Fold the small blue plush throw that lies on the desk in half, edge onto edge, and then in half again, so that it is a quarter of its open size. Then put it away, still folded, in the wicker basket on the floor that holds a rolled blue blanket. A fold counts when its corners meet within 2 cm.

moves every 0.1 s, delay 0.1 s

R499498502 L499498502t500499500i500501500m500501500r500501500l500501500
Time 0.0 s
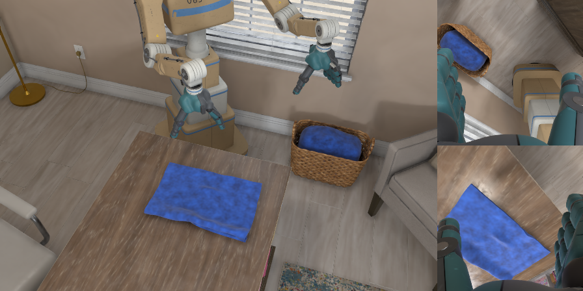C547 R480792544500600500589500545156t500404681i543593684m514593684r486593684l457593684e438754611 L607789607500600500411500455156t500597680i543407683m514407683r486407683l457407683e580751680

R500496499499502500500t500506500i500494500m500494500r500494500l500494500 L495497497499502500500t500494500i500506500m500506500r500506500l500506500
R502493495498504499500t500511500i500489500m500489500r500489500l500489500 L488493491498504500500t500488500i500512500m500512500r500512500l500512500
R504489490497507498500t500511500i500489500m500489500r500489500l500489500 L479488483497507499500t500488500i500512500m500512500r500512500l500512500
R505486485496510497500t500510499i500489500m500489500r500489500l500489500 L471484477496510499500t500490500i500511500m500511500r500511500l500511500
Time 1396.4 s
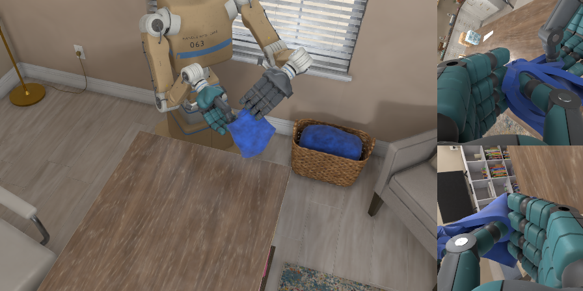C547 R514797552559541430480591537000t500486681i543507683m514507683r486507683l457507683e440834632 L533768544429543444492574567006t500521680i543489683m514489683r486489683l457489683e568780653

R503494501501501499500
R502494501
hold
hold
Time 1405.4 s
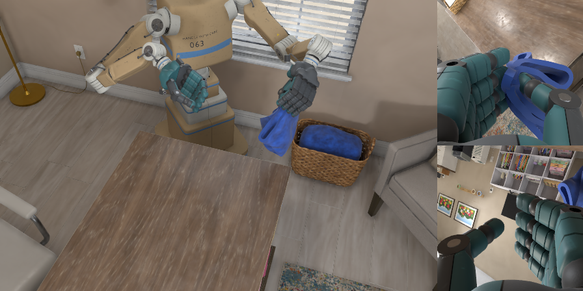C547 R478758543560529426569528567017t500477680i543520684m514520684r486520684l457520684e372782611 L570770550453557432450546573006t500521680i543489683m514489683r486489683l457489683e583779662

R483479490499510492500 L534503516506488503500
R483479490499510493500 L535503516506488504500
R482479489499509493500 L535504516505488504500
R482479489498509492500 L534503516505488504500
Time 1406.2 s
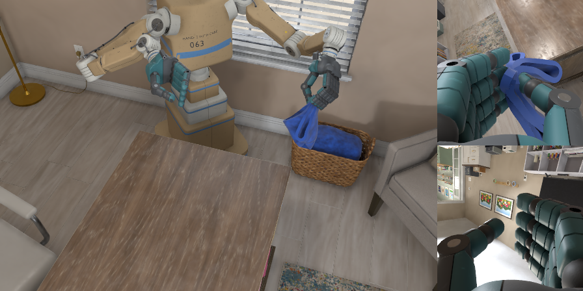C547 R463741532544515411589510545017t500477680i543520684m514520684r486520684l457520684e366770614 L601774563472564428421527555005t500520680i543489683m514489683r486489683l457489683e596780673

R482479489498509493500 L534504517505487505500
R482479489497508493500 L533504518505487504500
R481480490497508492500 L530505522503488503500
R482481491497507493500 L528506527502490502500
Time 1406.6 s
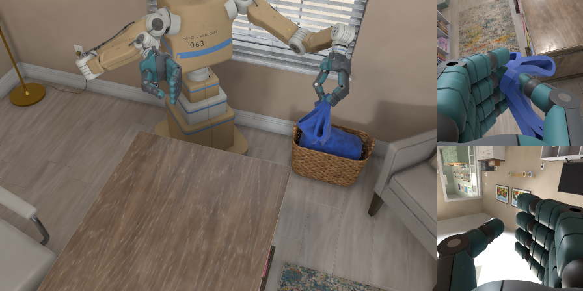C547 R456733526534508406594500534017t500477680i543520684m514520684r486520684l457520684e366768613 L615777570481567428411519541005t500520680i543489683m514489683r486489683l457489683e601781680

R489487496498505496500 L527509529502491502500
L526508528502490502500
R499498502 L526508528502490502500
R499498502499500500500 L526508528501491502500
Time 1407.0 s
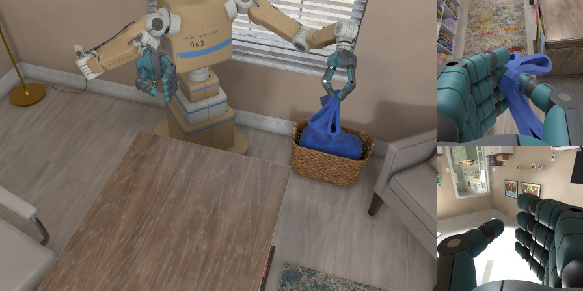C547 R453730524530506405595498530017t500477680i543520684m514520684r486520684l457520684e367768613 L627782582490569428405515528005t500520680i543489683m514489683r486489683l457489683e607784691

L526508529501491503500
L526508529502490503500
L526508528502490502500
L526508528501491502500
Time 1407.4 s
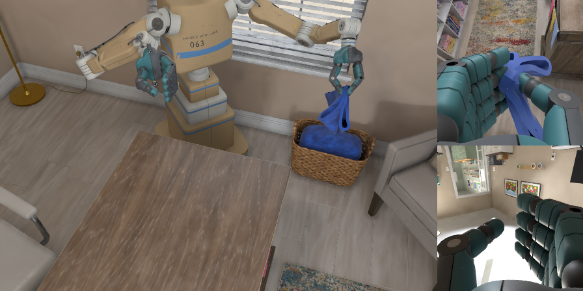C547 R453730524530505405595498530017t500477680i543520684m514520684r486520684l457520684e367768613 L639786594498570429402511514005t500520680i543489683m514489683r486489683l457489683e612786703

L526508529501491503500
L526508529502490503500
L526508528502490502500
L523507526501491502500
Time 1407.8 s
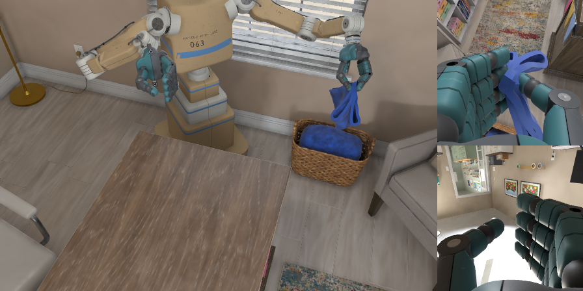C547 R453730524530505405595498530017t500477680i543520684m514520684r486520684l457520684e367768613 L651790605505572431400507500005t500520680i543489683m514489683r486489683l457489683e616785715

L514504517
L504500507500498500500
hold
hold
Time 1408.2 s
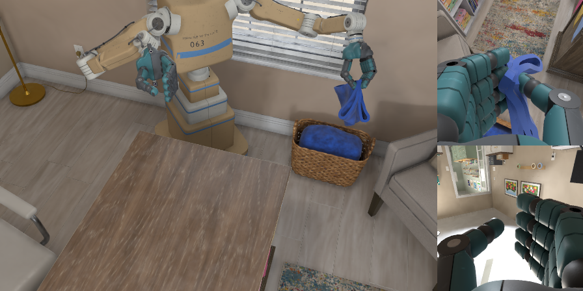C547 R453730524530505405595498530017t500477680i543520684m514520684r486520684l457520684e367769613 L655792610508572431400506495005t500520680i543489683m514489683r486489683l457489683e617785720

hold
L499498501
L499498500
L498498500
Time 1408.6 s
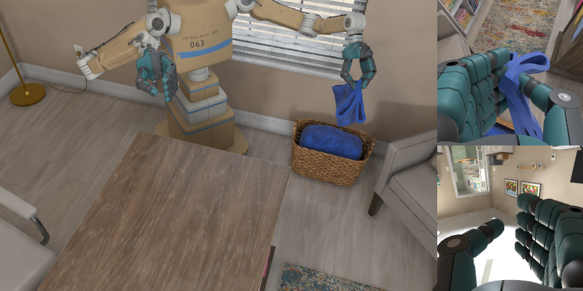C547 R453730524530505405595498530017t500477680i543520684m514520684r486520684l457520684e367768613 L655792609508572431400507496005t500520680i543489683m514489683r486489683l457489683e617785719

hold
hold
hold
hold
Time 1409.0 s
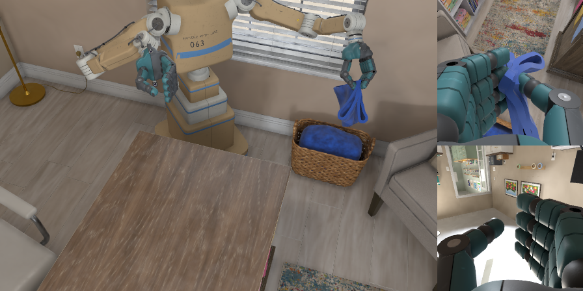C547 R453730524530505405595498530017t500477680i543520684m514520684r486520684l457520684e367768613 L655792609508572431400507496005t500520680i543489683m514489683r486489683l457489683e617785719

hold
hold
hold
hold
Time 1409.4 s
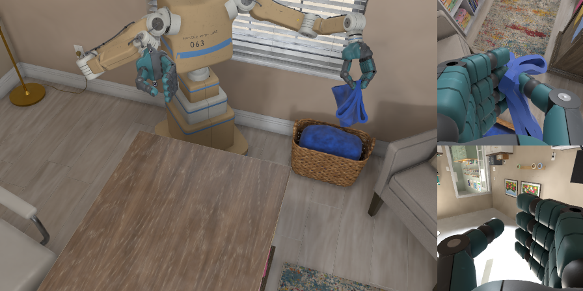C547 R453730524530505405595498530017t500477680i543520684m514520684r486520684l457520684e367768613 L655792609508572431400507496005t500520680i543489683m514489683r486489683l457489683e617785719

hold
hold
hold
hold
